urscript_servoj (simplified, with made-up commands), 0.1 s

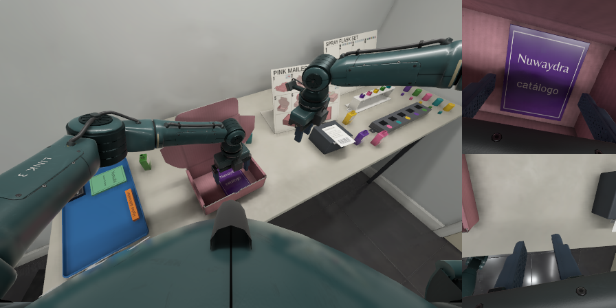R joints 106 36 -121 91 94 -72 11, 521 -228 201, 9 -14 -99, 64 -75 16, 34. L joints 73 7 -102 70 79 -71 95, 475 -3 45, 0 0 -100, 48 -88 0, 110. Torso joints 494. Base. Head 0 50. Camera 106 0 597, 64 0 -77, 0 -100 0
right: servoj([1.8477, 0.6337, -2.1097, 1.5899, 1.6363, -1.2555, 0.2004])
right: rq_move(176)
left: servoj([1.2734, 0.1273, -1.7858, 1.2227, 1.3731, -1.2373, 1.6651])
left: rq_move(0)
set_torso([0.494])
set_base([0.000, 0.000, 0.0000])
set_head([0.0000, 0.8723])

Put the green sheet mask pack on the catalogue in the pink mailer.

left: servoj([1.3533, 0.1652, -1.7691, 1.3250, 1.4197, -1.2936, 1.7073])
set_head([0.0022, 0.8715])
